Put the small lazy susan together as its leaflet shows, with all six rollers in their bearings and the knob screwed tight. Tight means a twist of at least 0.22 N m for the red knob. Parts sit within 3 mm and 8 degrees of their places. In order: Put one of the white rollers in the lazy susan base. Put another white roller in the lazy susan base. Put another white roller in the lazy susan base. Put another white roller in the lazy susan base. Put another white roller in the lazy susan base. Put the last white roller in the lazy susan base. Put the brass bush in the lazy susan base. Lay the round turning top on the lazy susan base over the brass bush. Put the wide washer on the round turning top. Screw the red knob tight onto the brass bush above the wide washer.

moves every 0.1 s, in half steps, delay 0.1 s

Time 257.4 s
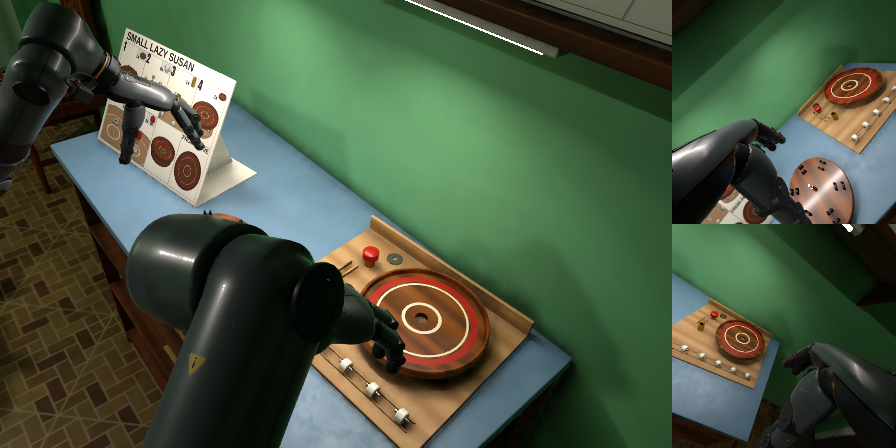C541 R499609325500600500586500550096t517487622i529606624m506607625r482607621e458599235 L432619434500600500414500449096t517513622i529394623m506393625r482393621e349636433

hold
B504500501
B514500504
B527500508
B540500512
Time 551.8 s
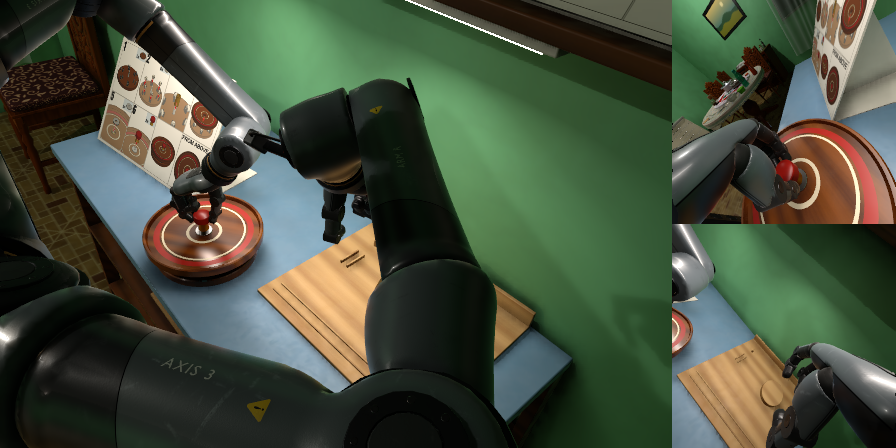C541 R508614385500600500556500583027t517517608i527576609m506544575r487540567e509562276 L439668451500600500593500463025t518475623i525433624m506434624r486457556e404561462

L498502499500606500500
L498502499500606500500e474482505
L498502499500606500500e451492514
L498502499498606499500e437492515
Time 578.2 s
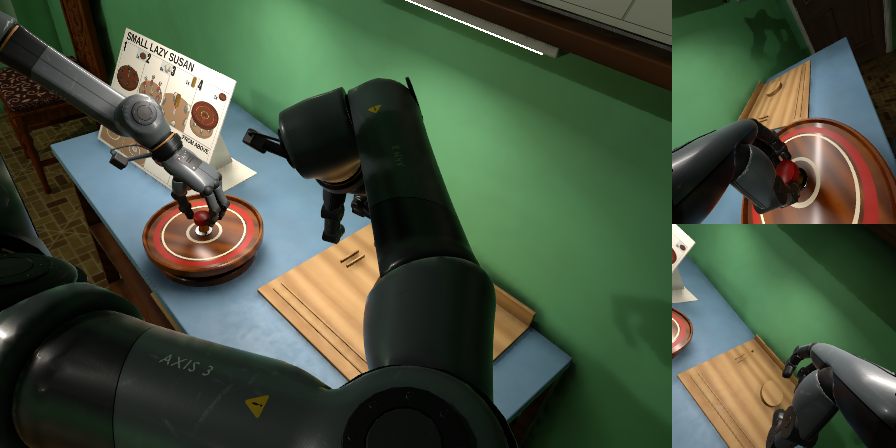C541 R508614385500600500556500583027t517517608i527576609m506544575r487540567e509562276 L439668451500600500404500526029t517477623i526430624m506432625r487460566e345570458

Lt500499500i500501500m500503499
Lt500491498i500504499m500507498r500500499
Lt501484496i499509498m500511496r500500497
L500500500502506501500t502481495i499511498m500512496
L500500500502520501500i499510498m500511496r500500497
L499500502500544500500t502481495i499510498m500511496r500500497
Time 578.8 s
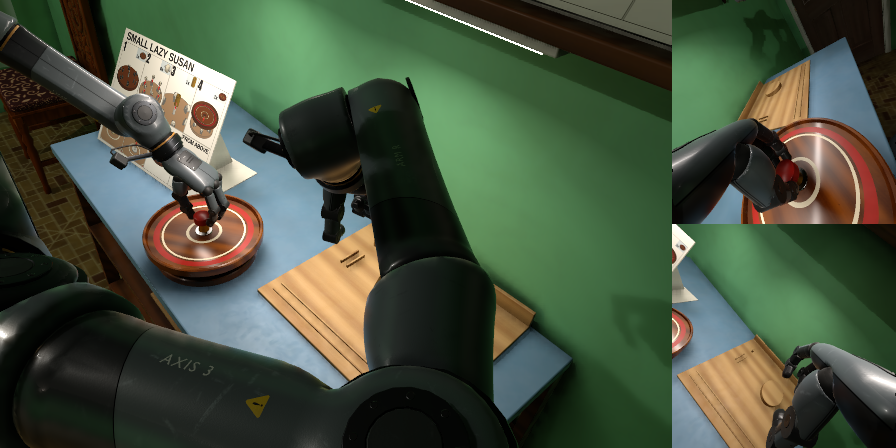C541 R508614385500600500556500583027t517517608i527576609m506544575r487540567e509562276 L439669451500600500404500528025t517474623i525432624m506433625r487460564e345570458

L499500502500576500500i499510497
L499500502500600500500r500500497
L499500502499608502500
L499500502499610502500t501481494r500499497e574544525
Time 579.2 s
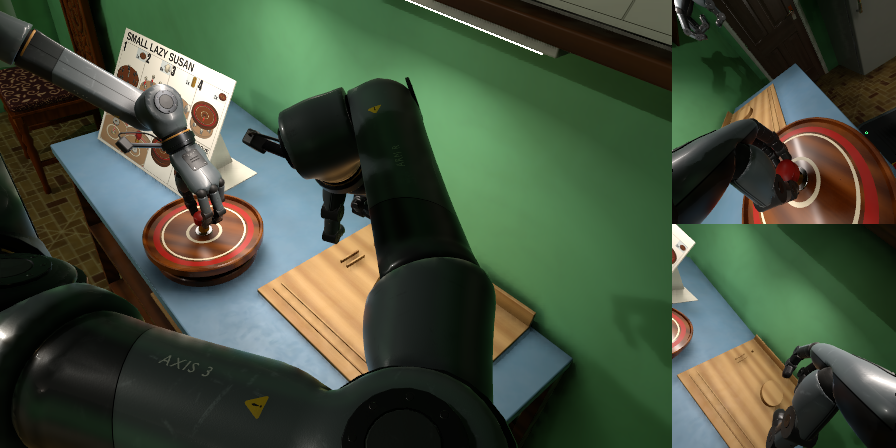C541 R508614385500600500556500583027t517517608i527576609m506544575r487540567e509562276 L439668451500600501431500572025t517474623i525432624m506434625r487460561e350577461

L500500500500610500500
L500500500502610501500
L500500500502610501500r500499499
L500500500502610501500
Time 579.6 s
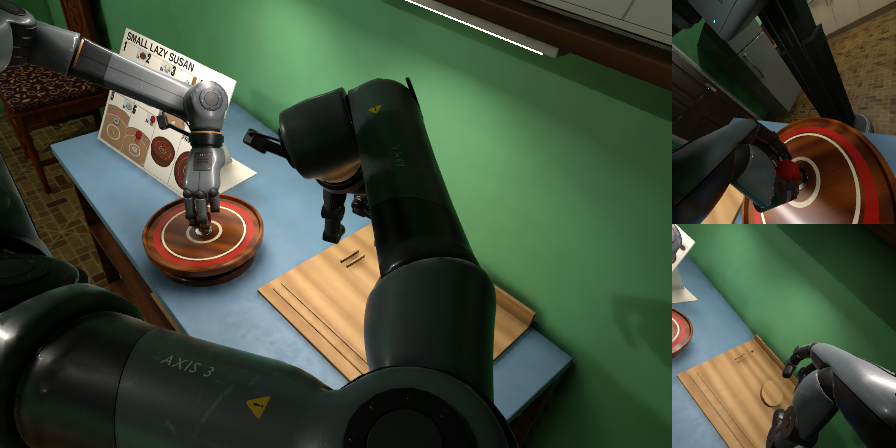C541 R508614385500600500556500583027t517517608i527576609m506544575r487540567e509562276 L439669451501600500506500600025t517474623i525432624m506434625r487459558e367586466

L500500500502610501500
L500500500502610501500
L498500499502610501500
L498500499503610499500e548482499
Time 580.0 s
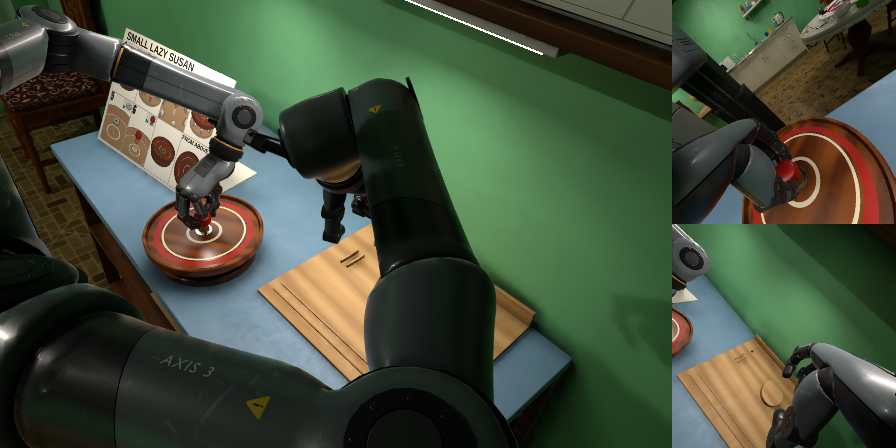C541 R508614385500600500556500583027t517517608i527576609m506544575r487540567e509562276 L439669451501600499578500563025t517474623i525432624m506434625r487458557e382588466

L500500500503610499500
L500500500502610501500
L500502500502610501500
L499502502500610500500
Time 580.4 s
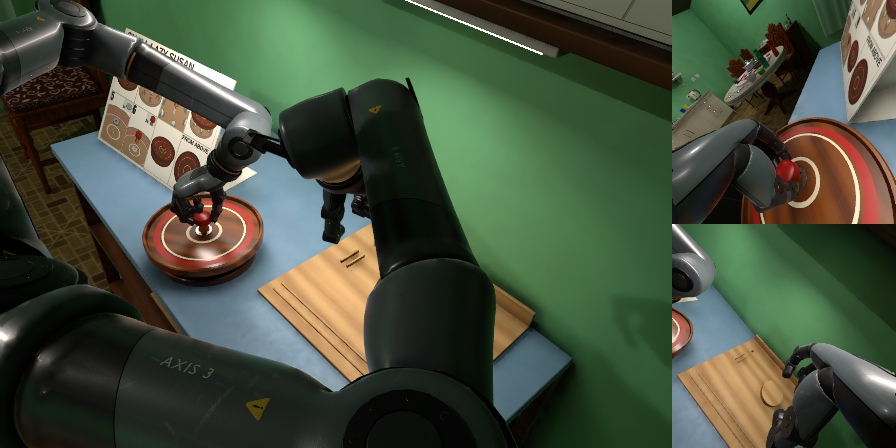C541 R508614385500600500556500583027t517517608i527576609m506544575r487540567e509562276 L439669451500600500599500485025t517474623i525432624m506434624r487458557e390584466

L499500502500608500500
L499500502500608500500
L499500502500608500500
L499502502500610500500e450456501
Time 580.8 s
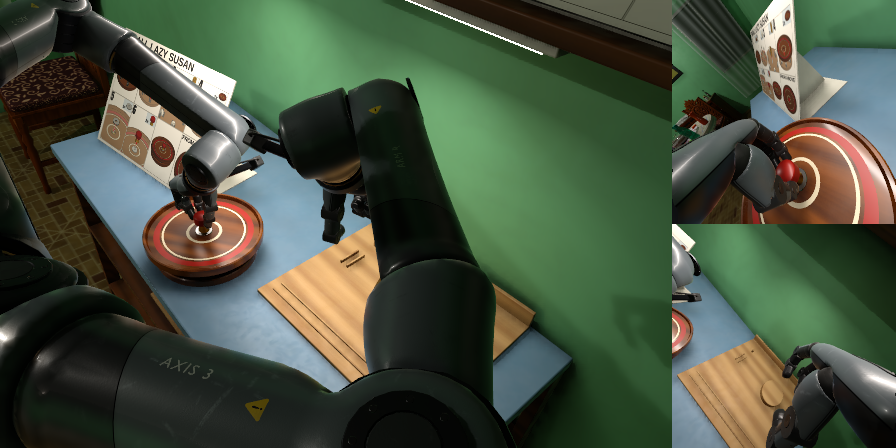C541 R508614385500600500556500583027t517517608i527576609m506544575r487540567e509562276 L439669451500600499556500417025t517475623i525433624m506434624r487458557e387577467

L499502502500610500500
L499500502500608500500
L499500502500608500500
L497502501498610499500
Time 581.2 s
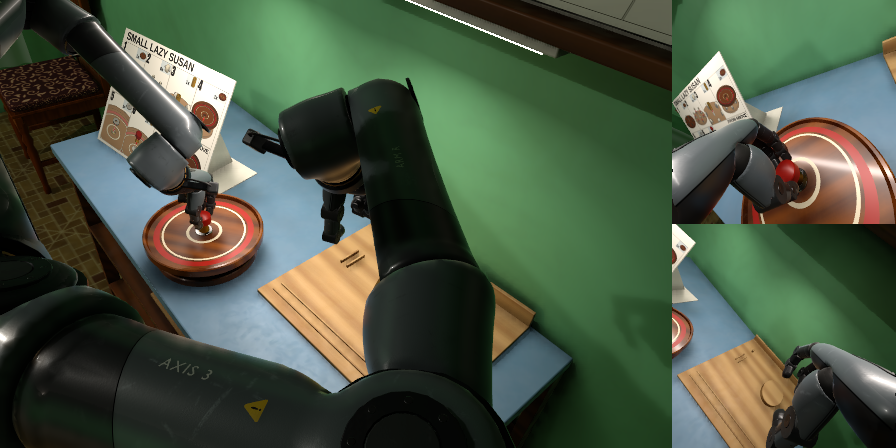C541 R508614385500600500555500583027t517517608i527576609m506544575r487540567e509562276 L439669451499600500477500403024t517475623i525433624m506434624r487458557e373568467

L498502499498610499500
L498500499498598499500e434472473
L498502499498570499500
L500502500498540499500
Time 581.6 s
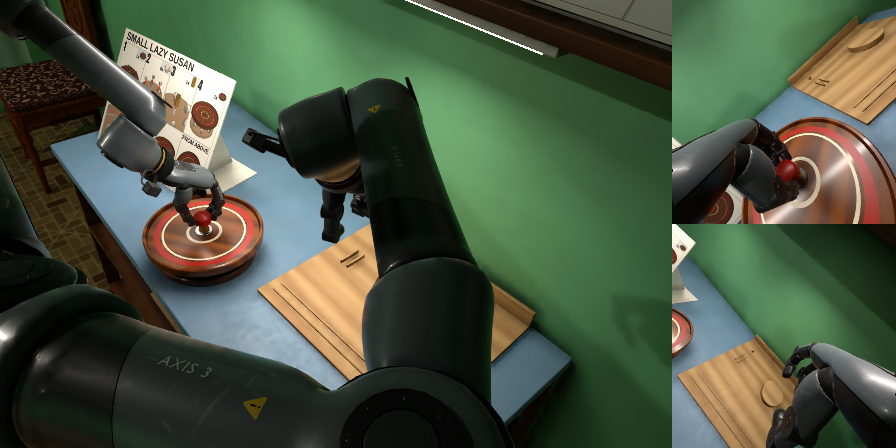C541 R508614385500600500556500583027t517517608i527576609m506544575r487540567e509562276 L439669451499600500414499449024t517474623i525432624m506434624r487458557e355561461

hold
hold
hold
Lt500488497i500506499m500506498
Lt500498500i500501500m500501500
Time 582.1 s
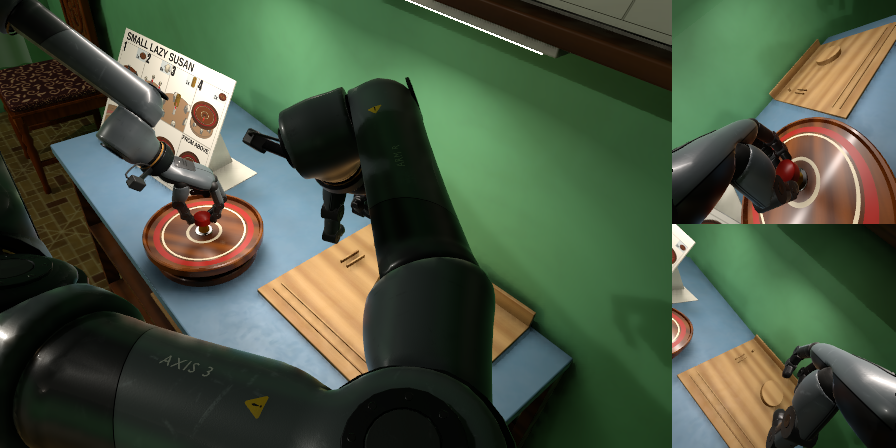C541 R508614385500600500556500583027t517517608i527576609m506544575r487540567e509562276 L439669451500600500406500465025t517474623i525432624m506434624r487458557e353560460

L498500499500500500500t500501500i500499500m500499500
Lt500501500i500499500m500499500
L500502500t500502500i500498500m500498500
Lt500503500i500498500m500498500
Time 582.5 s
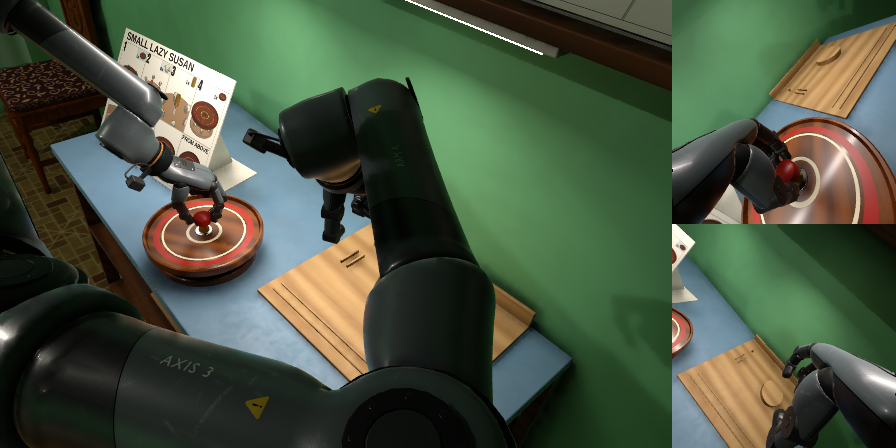C541 R508614385500600500556500583027t517517608i527576609m506544575r487540567e509562276 L439669451500600500406500465028t517476623i526430624m506432625r487458557e353560460

Lt500508500i501492500m500491500r500501503
Li501492500m500488499r500501505
Li500495500m500492500r500502506
Lm500498500r500501505
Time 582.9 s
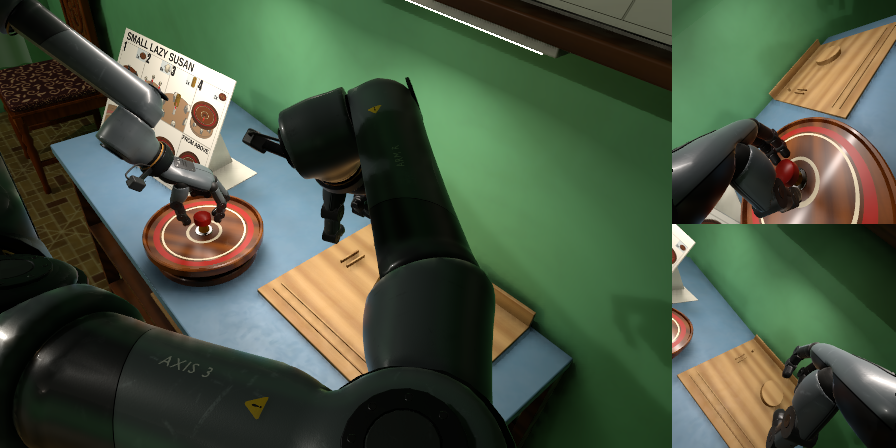C541 R508614385500600500556500583027t517517608i527576609m506544575r487540567e509562276 L439669451500600500406500465044t517483623i526422625m506422624r487459561e353560460

L500500500500494500500r500500504
L500500500500480500500r500500503
L501500498500456500500
L501500498500424500500e547514520
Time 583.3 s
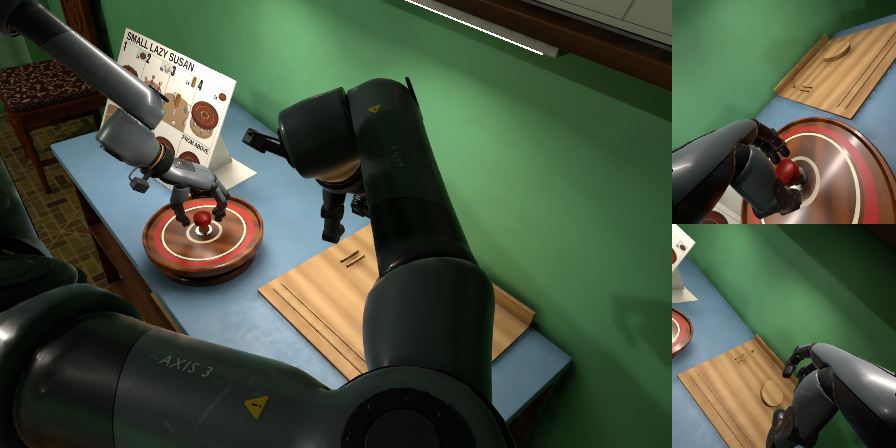C541 R508614385500600500556500583027t517517608i527576609m506544575r487540567e509562276 L439669451499600500411500455046t517484623i526422625m506422625r487460566e354560461

L503500499500402500500
L504498500500392500500
L503500499502388501500
L502500501502388501500
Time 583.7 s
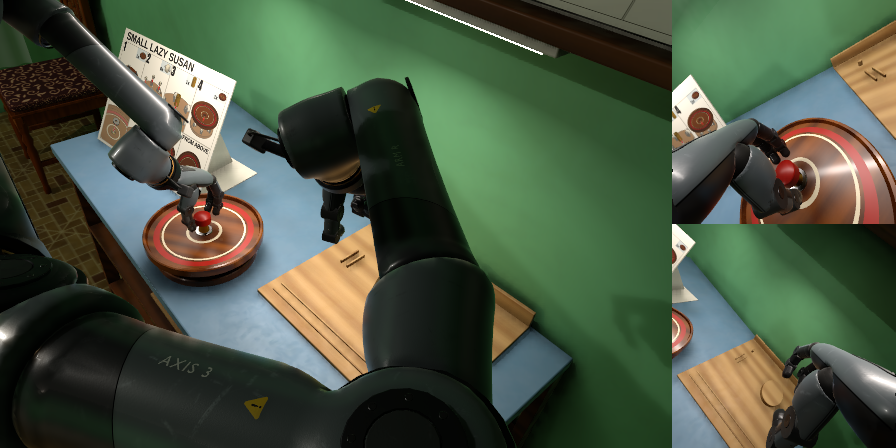C541 R508614385500600500556500583027t517517608i527576609m506544575r487540567e509562276 L439669451501600499473499404046t517484623i526422625m506422625r487460566e372568466

L500500500501390503500e590540507
L500500500501390503500
L501500498501390503500
L501502498499390502500
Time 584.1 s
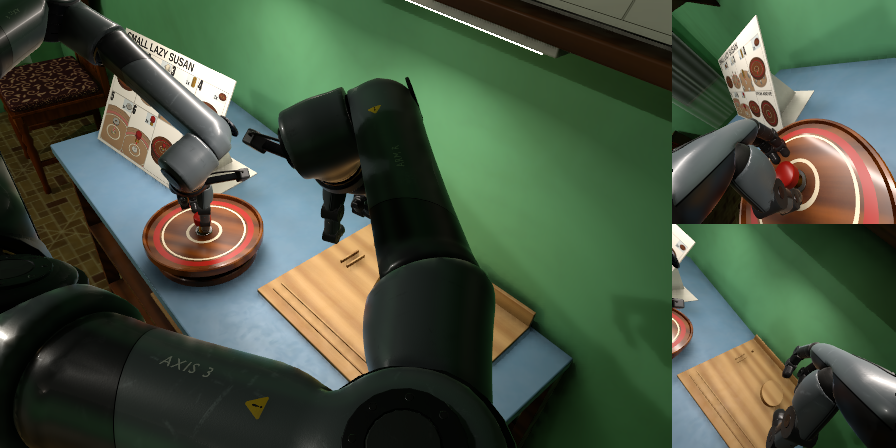C541 R508614385500600500556500583027t517517608i527576609m506544575r487540567e509562276 L439669451500600500543500410046t517484623i526422625m506422625r487460566e385574467

L500502500500390500500
L499500502500390500500
L497500501499390502500
L499500502498390499500
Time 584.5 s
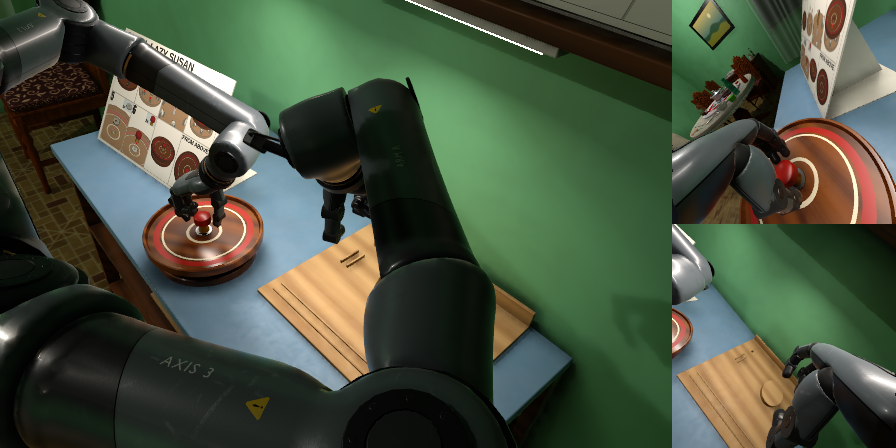C541 R508614385500600500556500583027t517517608i527576609m506544575r487540567e509562276 L439669451500600500596500472046t517484623i526422625m506422625r487460566e390583466

L500500500498392499500
L499500502500392500500
L499500502500392500500
L497500501498390499500
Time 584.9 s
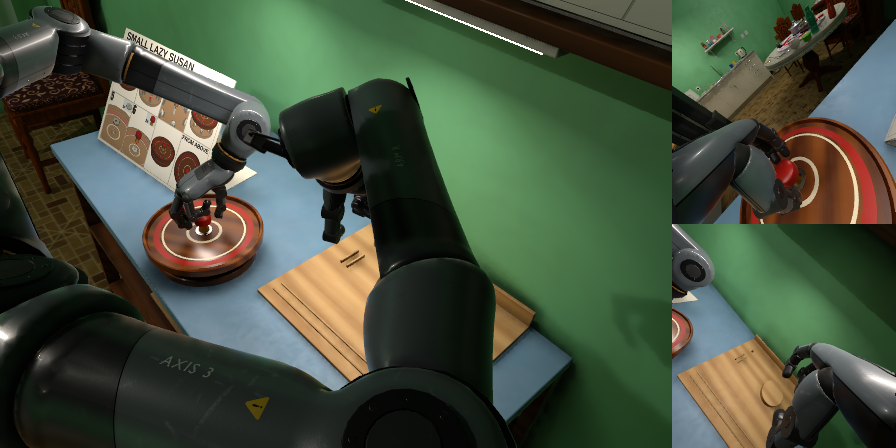C541 R508614385500600500556500583027t517517608i527576609m506544575r487540567e509562276 L439669451500600500586500550046t517484623i526422625m506422625r487460566e386588466

L497500501499390497500e433494501
L497500501501392498500
L499500502501402498500
L499500502499430497500
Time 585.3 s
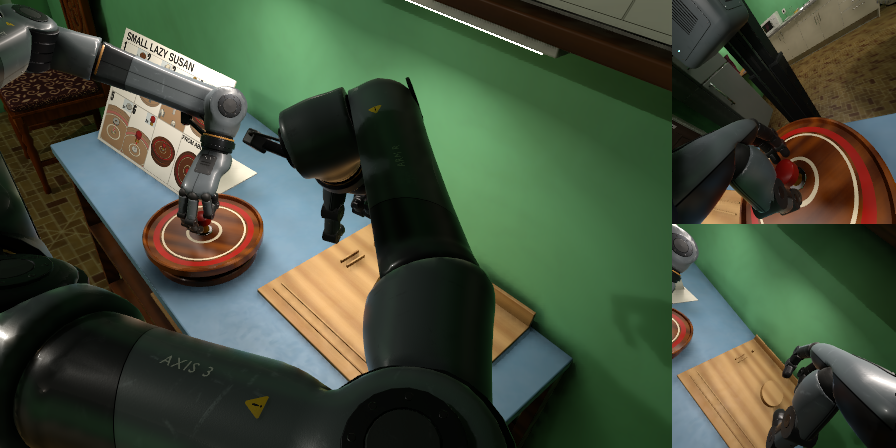C541 R508614385500600500556500583027t517517608i527576609m506544575r487540567e509562276 L439669451499600501522500597046t517484623i526422625m506422625r487460566e373588466

L500500500499458497500
hold
L502500501500496500500
hold
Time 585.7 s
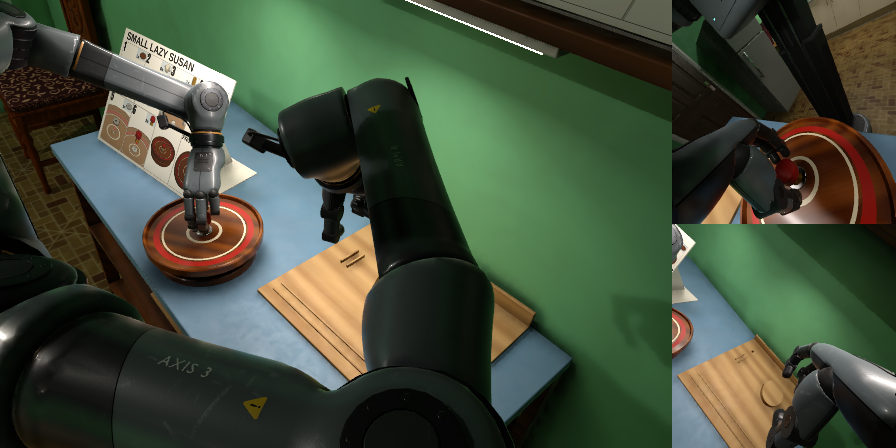C541 R508614385500600500556500583027t517517608i527576609m506544575r487540567e509562276 L439669451500600500496500600046t517484623i526422625m506422625r487460566e364586465

hold
L498500499t500496500i500504500m500504500
Lt500495500i500505500m500505500
Li500505500m500505500
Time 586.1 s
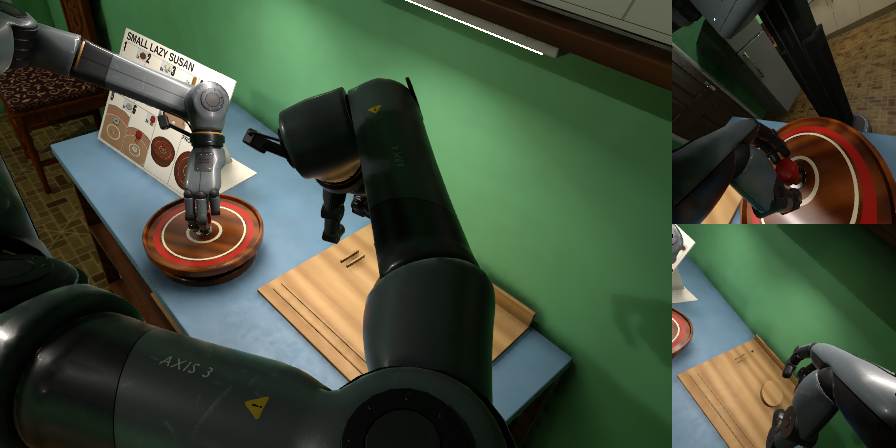C541 R508614385500600500556500583027t517517608i527576609m506544575r487540567e509562276 L439669451500600500496500600042t517483623i526424625m506424625r487460566e365586465

Lt500497500i500505500m500505500
Lt500497500i500505500m500505500
Lt500497500i500505500m500505500
Lt500497500i500499500m500505500
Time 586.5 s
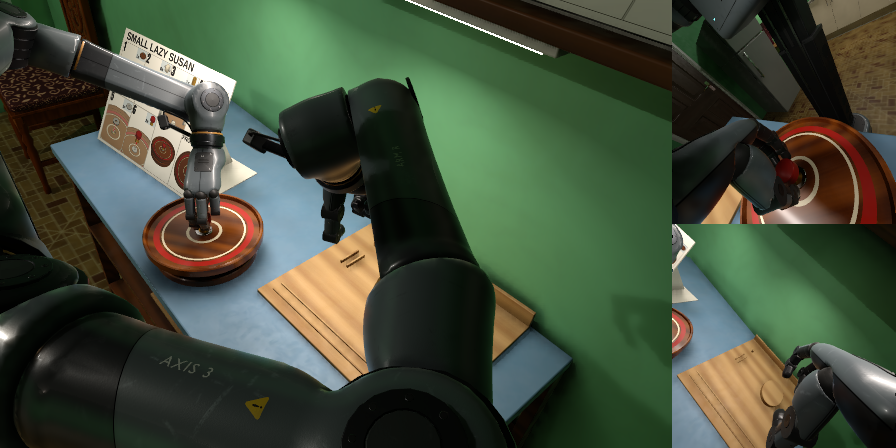C541 R508614385500600500556500583027t517517608i527576609m506544575r487540567e509562276 L439669451500600500496500600032t517478623i526430625m506430625r487460566e365586465

Lt500497500i500499500m500500499
Lt500497501m500499500
Lt500496500
L500500500500506500500t500496500
L500500500500520500500t500498499i500502499m500502499
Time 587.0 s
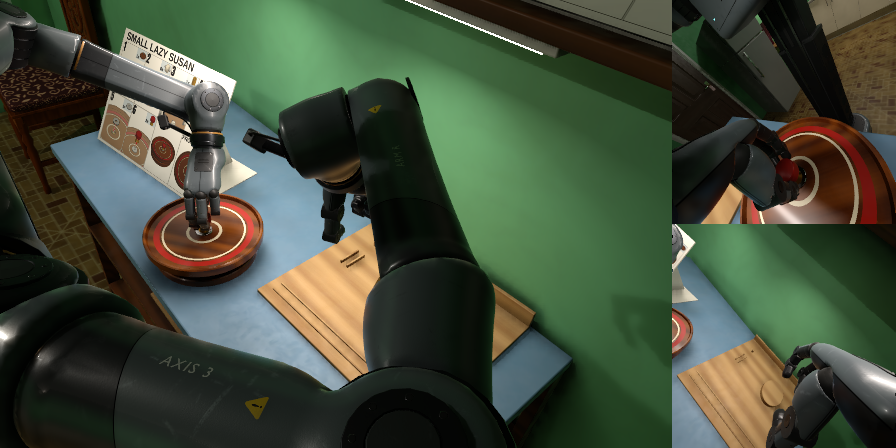C541 R508614385500600500556500583027t517517608i527576609m506544575r487540567e509562276 L439669451500600500496500600029t517474624i526429625m506430625r487460566e365586465

L501500498500540500500t501490498i499506499m500506498r500500499
L501500498500564500500t501483495i499510498m500509497r500500497
L501500498500582500500t502480494i499511498m500510497
L501500498500588500500r500500497
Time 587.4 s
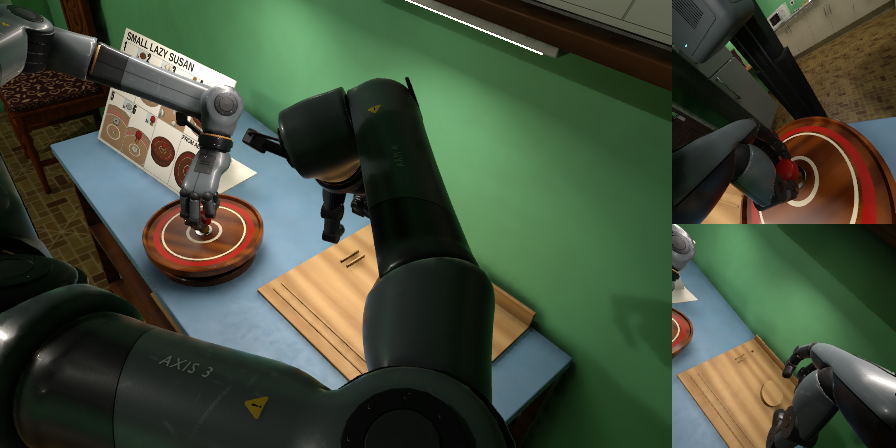C541 R508614385500600500556500583027t517517608i527576609m506544575r487540567e509562276 L439669451501600500532500595025t517473623i526431624m506431624r487460564e371588466

L501500498500588500500t502480494r500500497
L499500497502588501500r500500497
L499500497502588501500t501480494r500500497
L498500499502588501500e540484499
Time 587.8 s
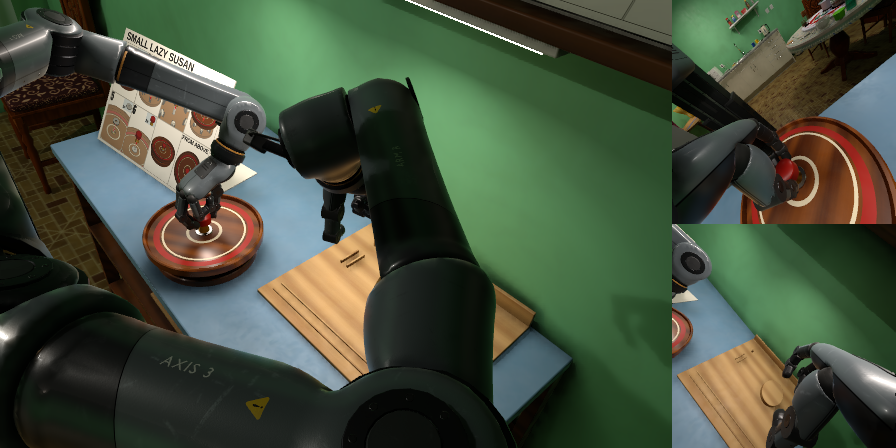C541 R508614385500600500556500583027t517517608i527576609m506544575r487540567e509562276 L439669451501600500584499555025t517473623i526431625m506432624r487460561e382589466

L498500499500582500500r500499497
L498500499500570500500
L498500499502558501500
L498500499502552501500r500499499
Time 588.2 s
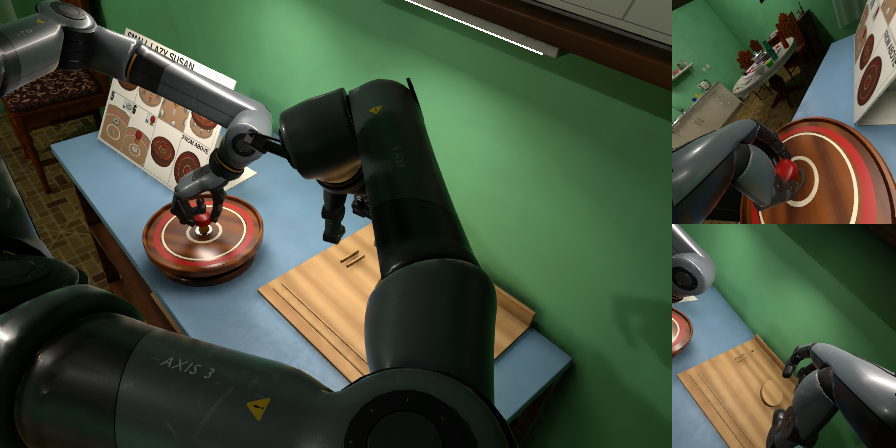C541 R508614385500600500556500583027t517517608i527576609m506544575r487540567e509562276 L439669451501600500600499501025t517473623i526431625m506432624r487459558e389586466

L498500499500550500500
L498500499500550500500
L497500501500552500500
L497500501500552500500
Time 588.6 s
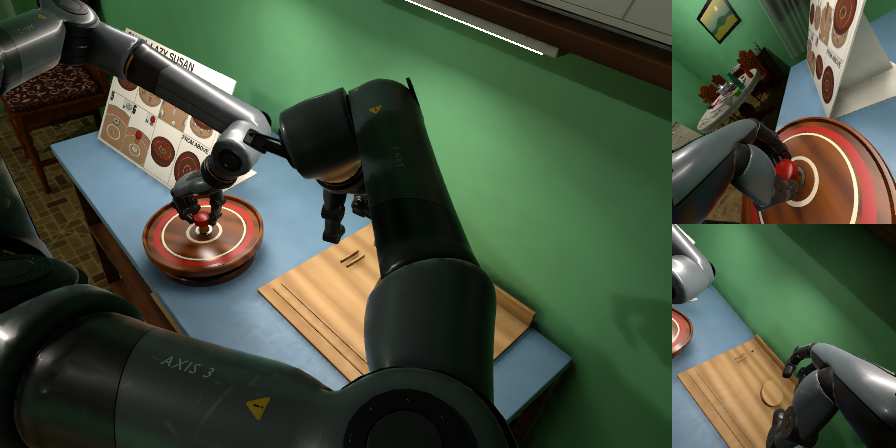C541 R508614385500600500556500583027t517517608i527576609m506544575r487540567e509562276 L439669451500600500591500458025t517473623i526431625m506432624r487458557e390583466

L497500501500550500500
L497500501500552500500
L497500501500552500500
L499500502500550500500
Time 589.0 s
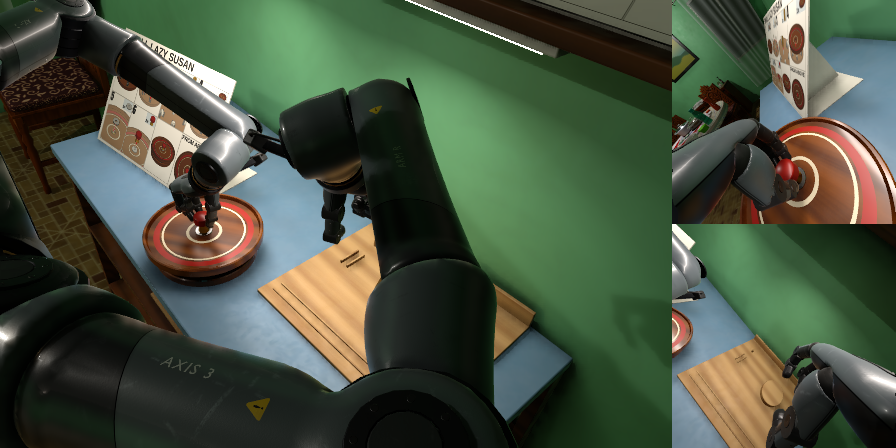C541 R508614385500600500556500583027t517517608i527576609m506544575r487540567e509562276 L439669451500600500571500430025t517473623i526431625m506432624r487458557e389581467

L499498502500550500500
L499498502500552500500
L499500502500546500500
L499498502501534498500
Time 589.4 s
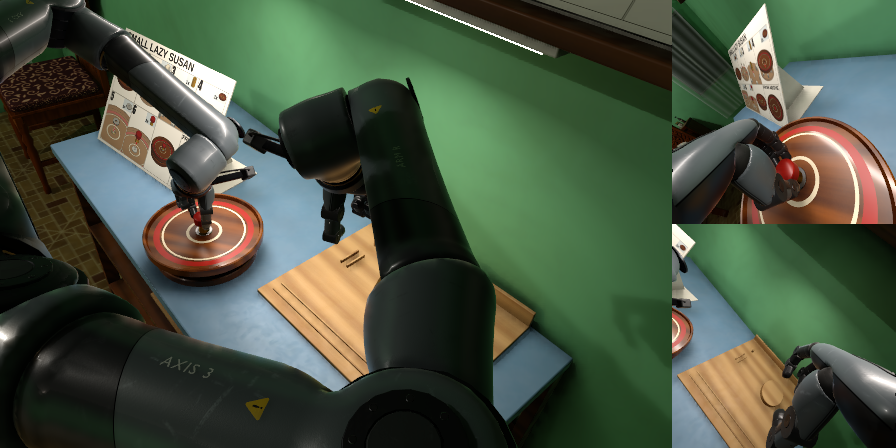C541 R508614385500600500555500583027t517517608i527576609m506544575r487540567e509562276 L439669451499600499540500408025t519473623i526431625m506433624r487458557e386577467

L499498502501522498500
L502500501499492502500
Lt497480493r500499499
L500500500500492500500
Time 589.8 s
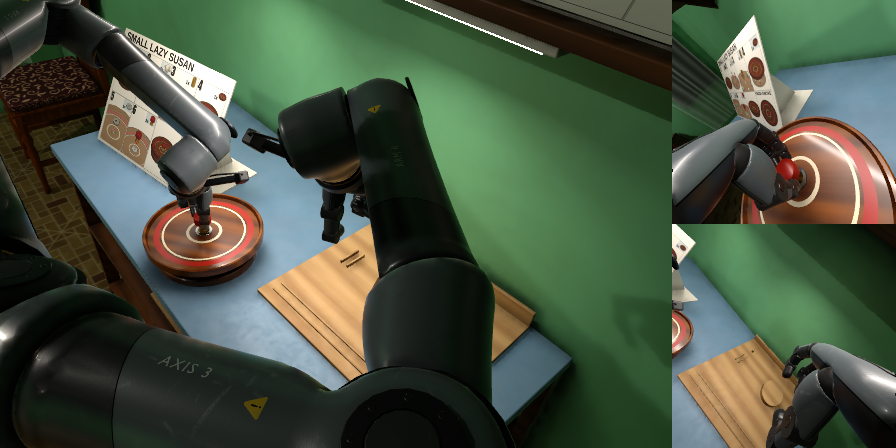C541 R508614385500600500556500583027t517517608i527576609m506544575r487540567e509562276 L439669451499600499535500406025t518473623i526431625m506433624r486458557e385576467

hold
hold
L499500502500510500500t499476493i499512497m500510497
L499500502500520500500t500470489i499515496m500513495
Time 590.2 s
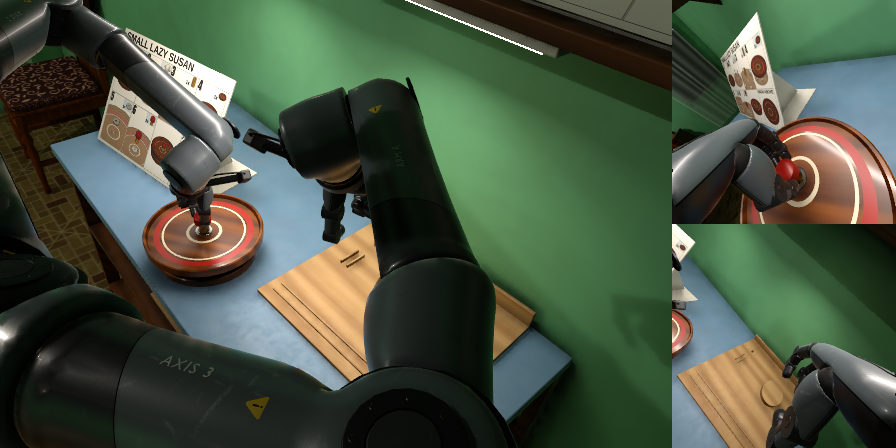C541 R508614385500600500556500583027t517517608i527576609m506544575r487540567e509562276 L439669451499600500535500406025t518473623i526431625m506433624r486457556e385576467

L499500502500524500500
L501502503498524499500t500469488i499515495
L501502503498516499500
L501502503500506500500
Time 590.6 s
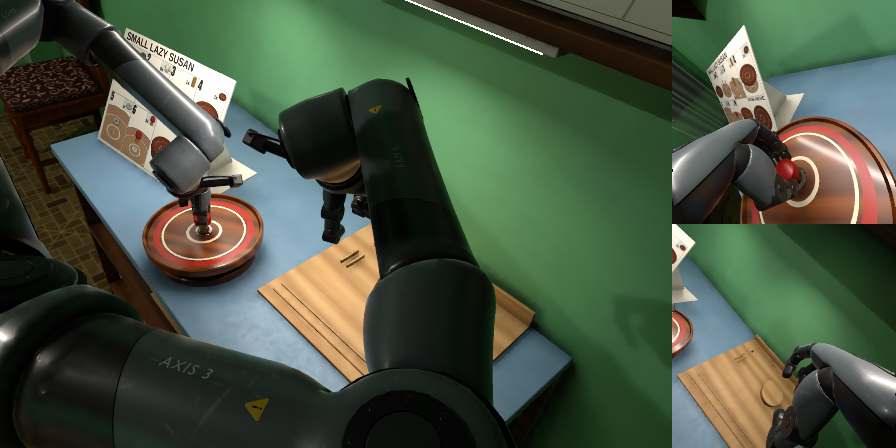C541 R508614385500600500556500583027t517517608i527576609m506544575r487540567e509562276 L439669451499600499520499402024t518473623i525431624m506433624r486457556e383574467

hold
hold
L499500502500508500500
L499500502500514500500
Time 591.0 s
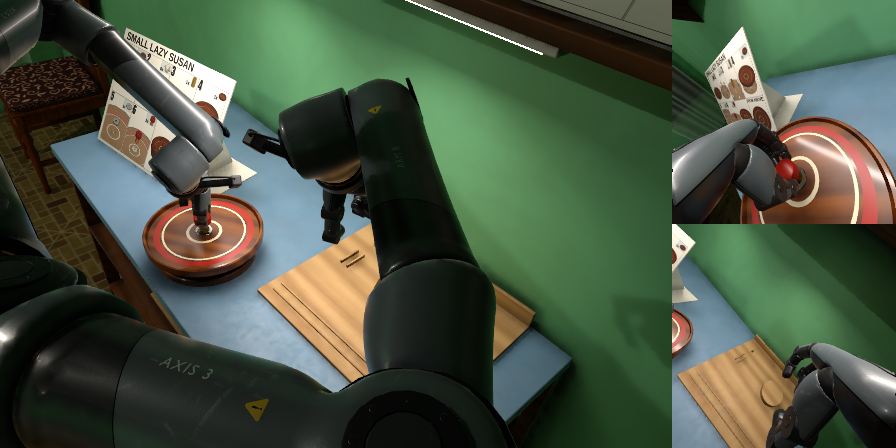C541 R508614385500600500556500583027t517517608i527576609m506544575r487540567e509562276 L439669451499600499519500402024t518473623i526431624m506433624r486457556e382574467

L499502502500514500500
L501500503500514500500
L501500503500510500500t498470488i499515496
hold
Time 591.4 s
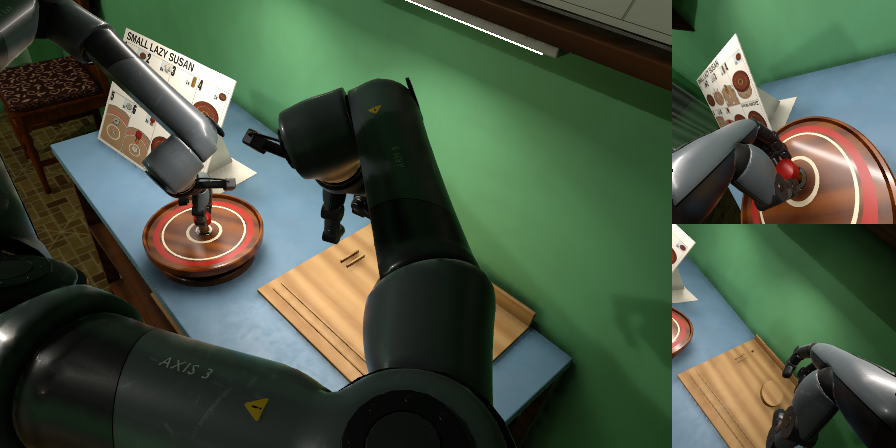C541 R508614385500600500556500583027t517517608i527576609m506544575r487540567e509562276 L439669450499600499510500400024t519473623i526431624m506433624r486457556e381573467

hold
Lt498484495i500508498m500507497
Lt500501500i500501500m500501500
Li500499500m500499500
Lt500501500i500498500m500498500
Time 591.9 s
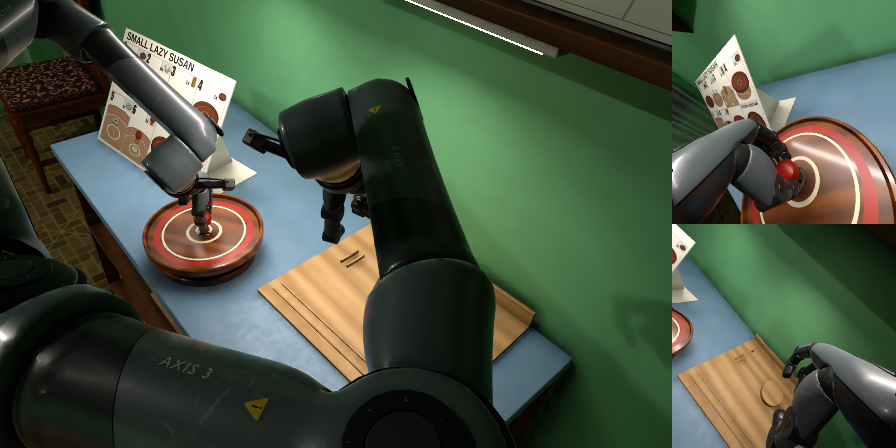C541 R508614385500600500556500583027t517517608i527576609m506544575r487540567e509562276 L439669451499600500509500400026t520475624i526431624m506433624r486457556e380573467

Lt499500500i500497500m500497500
Lt499501500i500497500m500497500
Lt498509500i501492500m500492500r500501504
Lt498515499i501489500m500489500r500503506
Lt498512500i501492500r500502507
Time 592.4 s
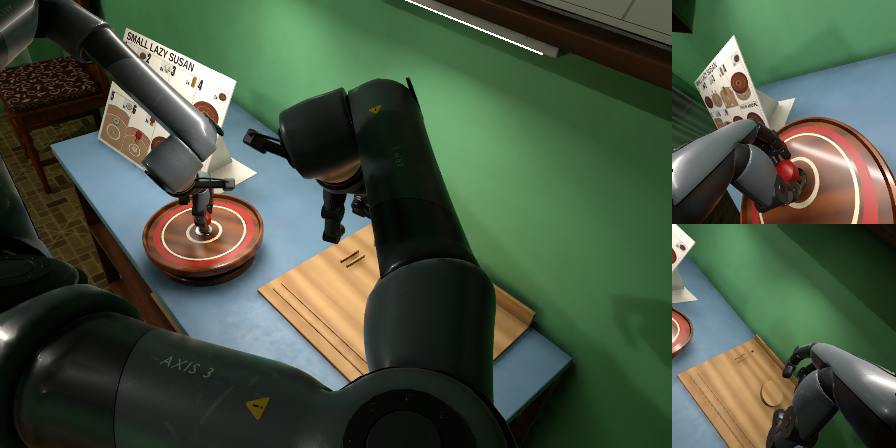C541 R508614385500600500556500583027t517517608i527576609m506544575r487540567e509562276 L439669451499600500509500400035t519478624i526426625m506428624r486457557e380573467

Lt499505500i500497500r500501506
Lr500500504
Lr500500503
L501488498
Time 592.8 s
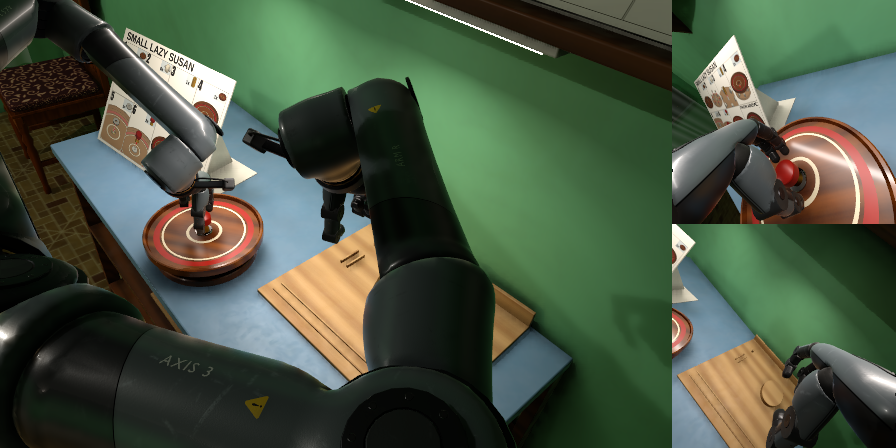C541 R508614385500600500556500583027t517517608i527576609m506544575r487540567e509562276 L439669451499600499509500400053t517489624i527419625m506419624r487460565e380573467

L499466497
L497442498
L490422496
L480414490
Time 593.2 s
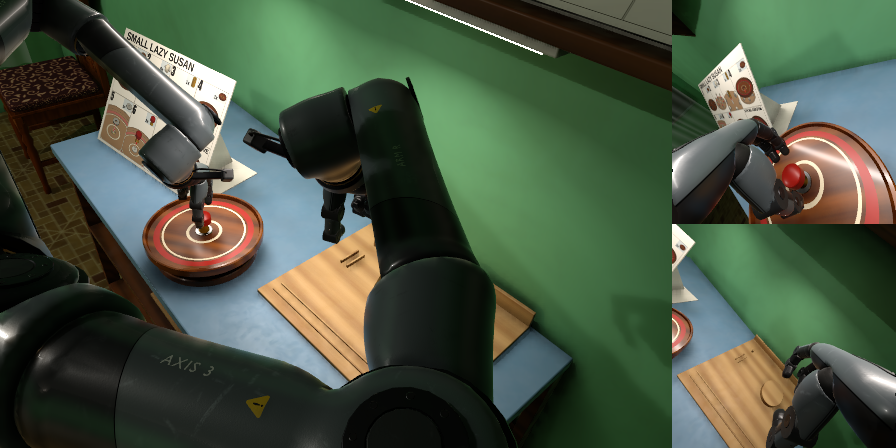C541 R508614385500600500556500583027t517517608i527576609m506544575r487540567e509562276 L439662451499600500508500400053t517488624i527419625m506419624r487460566e378569467

L469414485500500500500
L466422483
L468434483
L478456486
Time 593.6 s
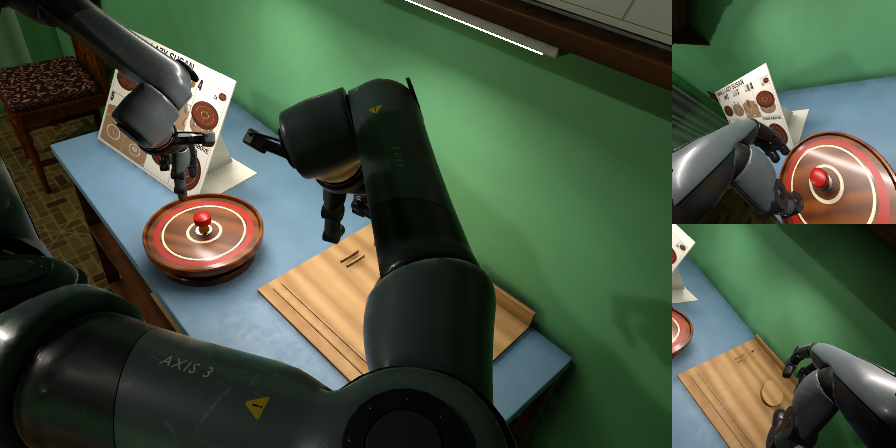C541 R508614385500600500556500583027t517517608i527576609m506544575r487540567e509562276 L433642447500600500508500400053t517488624i527419625m506419624r487460566e364559463

L492482495
hold
hold
L500500500
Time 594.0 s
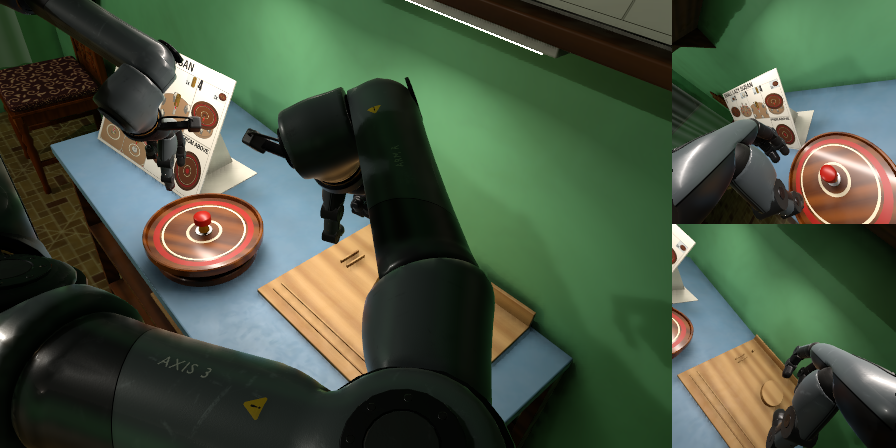C541 R508614385500600500556500583027t517517608i527576609m506544575r487540567e509562276 L431638446499600500508500400053t517488624i527419625m506419624r487460566e362558463

hold
hold
hold
hold
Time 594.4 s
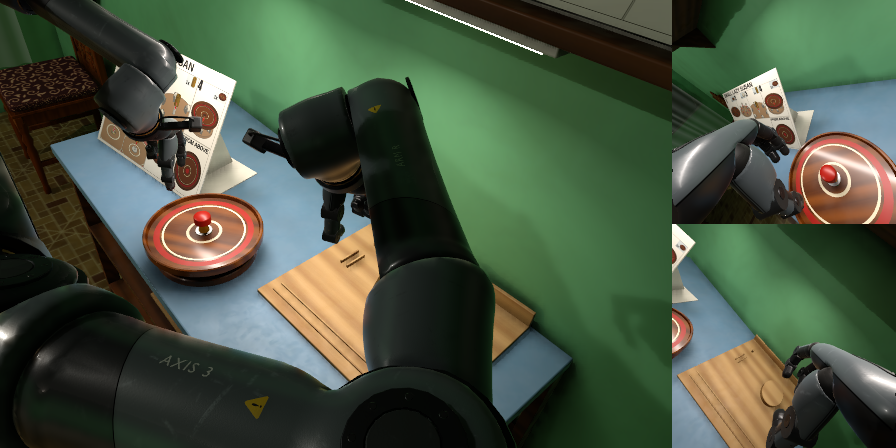C541 R508614385500600500556500583027t517517608i527576609m506544575r487540567e509562276 L431638446499600500509500400053t517488624i527419625m506419624r487460566e362558463

hold
hold
hold
hold
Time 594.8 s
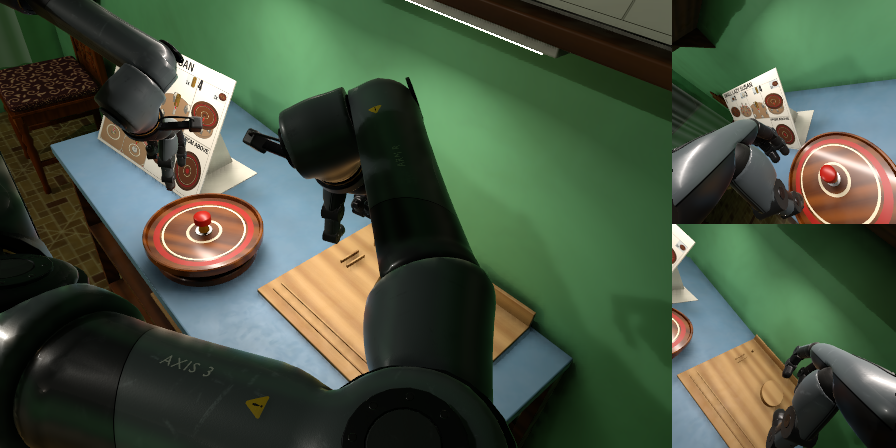C541 R508614385500600500556500583027t517517608i527576609m506544575r487540567e509562276 L431638446499600500509500400053t517488624i527419625m506419624r487460566e362558463

hold
hold
hold
hold
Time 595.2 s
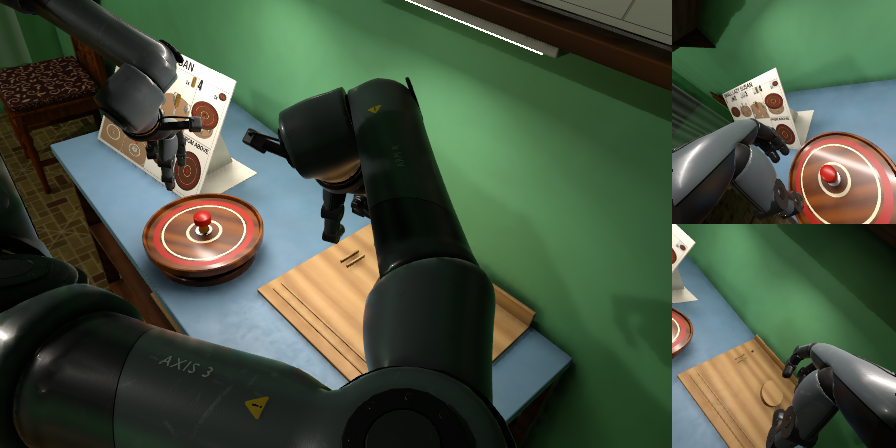C541 R508614385500600500556500583027t517517608i527576609m506544575r487540567e509562276 L431638446499600500509500400053t517488624i527419625m506419624r487460566e362558463

done
